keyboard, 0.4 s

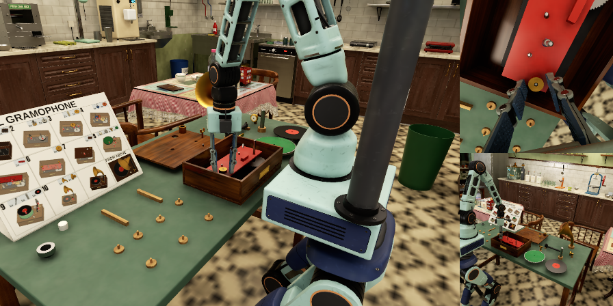R -7 439 846, 1 100 1, 99 -1 13, 37. Base. Camera 530, 1 42 91, 100 -3 0

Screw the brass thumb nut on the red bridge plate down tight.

> w1 x37
